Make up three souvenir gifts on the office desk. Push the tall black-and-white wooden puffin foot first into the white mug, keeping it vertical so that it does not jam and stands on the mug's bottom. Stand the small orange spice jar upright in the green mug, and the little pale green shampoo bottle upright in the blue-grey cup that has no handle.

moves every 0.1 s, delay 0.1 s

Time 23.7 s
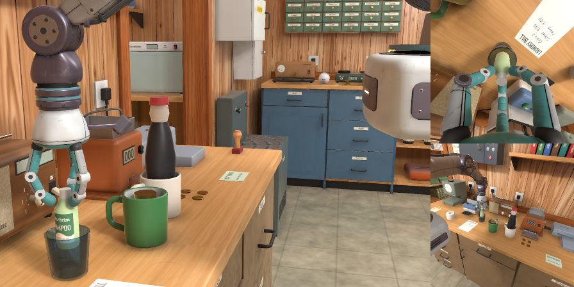C510 R447552421501600500486500401025t500480623i516509622m483510622e498466417

R502521501t500510496i489493495m511493495
R502509501t500504499i496497499m504497499
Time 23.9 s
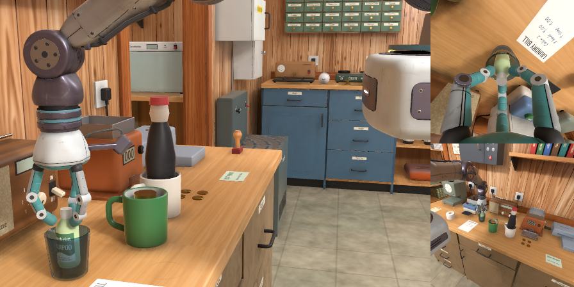C510 R447558422500600500486500401025t500480623i516509622m483510622e497473417

R502503501t500499500i501500500m499501500
Rt500497500i503501500m497501500
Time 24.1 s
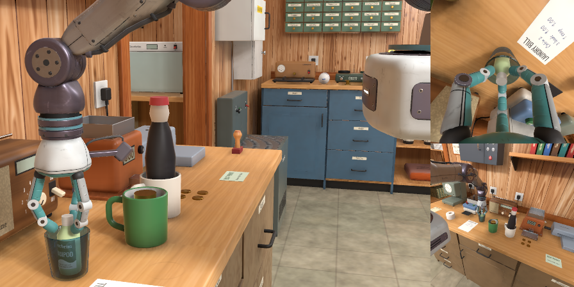C510 R447560422500600500486500401026t500479623i517510623m483510623e497475417

Rt500495500i504502500m496502500
Rt500491500i508505500m492504500
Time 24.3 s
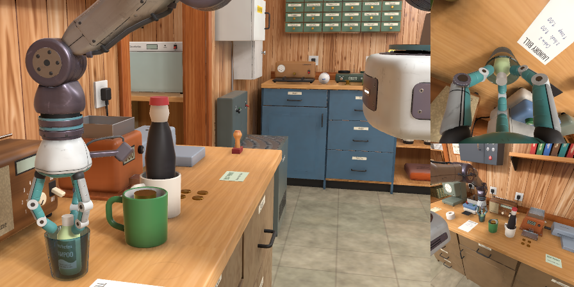C510 R447560422500600500486500401030t500478623i518510623m481511623e497475417

Rt500493500
Rt500496500
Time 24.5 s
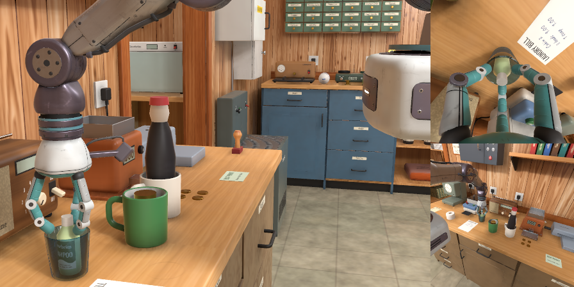C510 R447560422500600500486500401039t500472623i522513623m477513623e497475417

hold
hold
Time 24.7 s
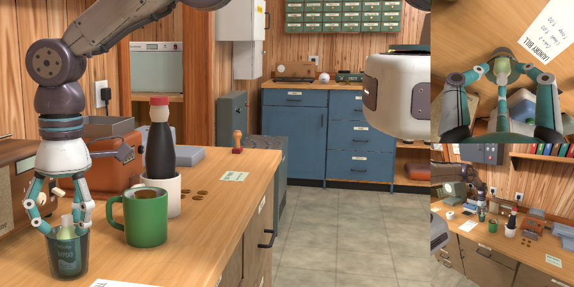C510 R447560422500600500486500401046t500470623i525515623m474515623e497475417

R501490500t500488500i511506500m490506500
R502479500t500483500i515509500m485508500
R507464500
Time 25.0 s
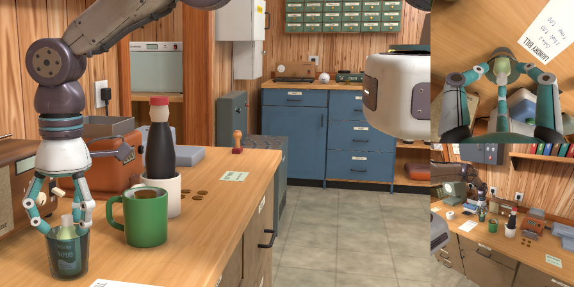C510 R447559422500600500486500401050t500468623i527516623m473516623e497474417

R514454500
R524450499m497502500
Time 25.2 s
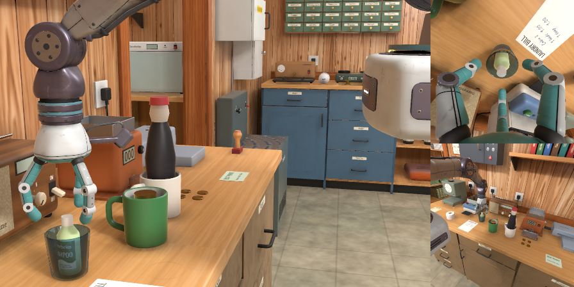C510 R448552421500600500486500401074t500456623i538522623m463522623e498467417

R531454498
R530463498
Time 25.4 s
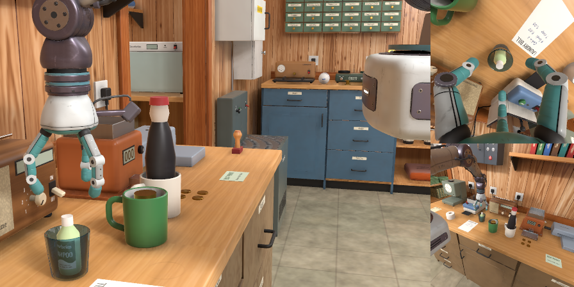C510 R452542421499600500486500401079t500453623i540523623m460523623e500454417

R524474499
R515486500
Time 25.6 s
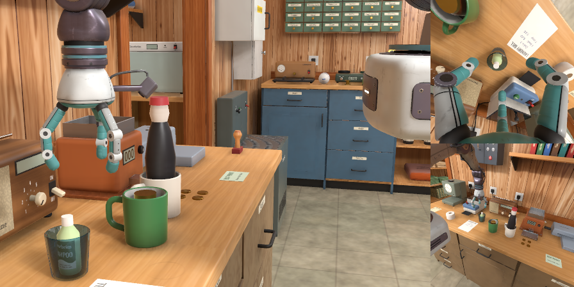C510 R458535421499600500486500401080t500453623i540523623m460523623e504443417

hold
hold
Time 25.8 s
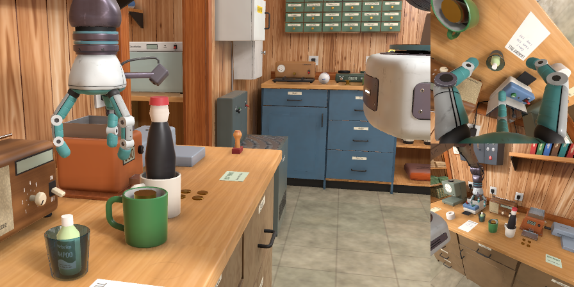C510 R461531420499600500486500401080t500453623i540523623m460523623e506439417

hold
hold
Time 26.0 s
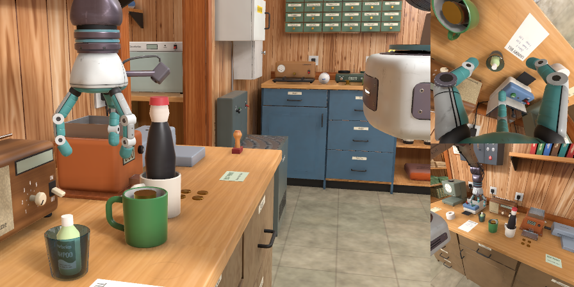C510 R461531420500600500486500401080t500453623i540523623m460523623e506438417

hold
hold
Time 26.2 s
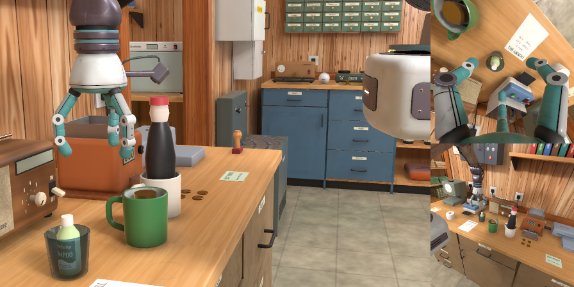C510 R461531420500600500486500401080t500453623i540523623m460523623e506439417

hold
hold
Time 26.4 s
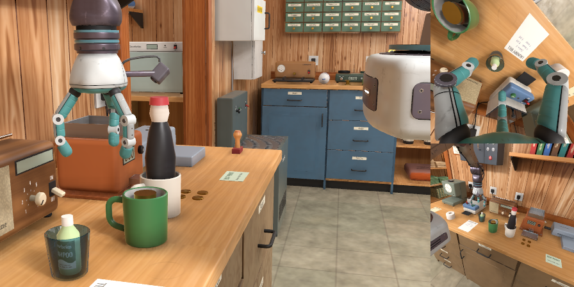C510 R461531420500600500486500401080t500453623i540523623m460523623e506439417

hold
hold
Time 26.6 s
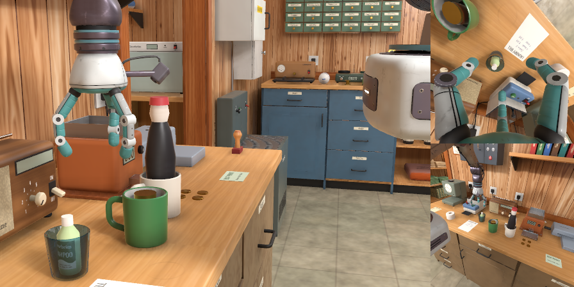C510 R461531420500600500486500401080t500453623i540523623m460523623e506439417

hold
hold
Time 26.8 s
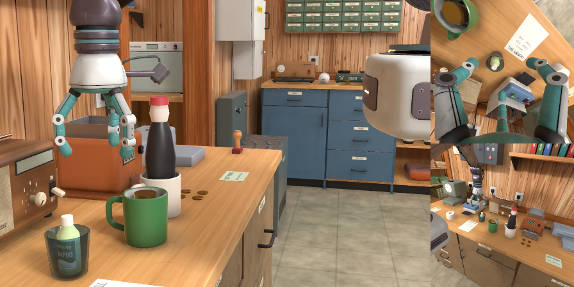C510 R461531420500600500486500401080t500453623i540523623m460523623e506439417

done
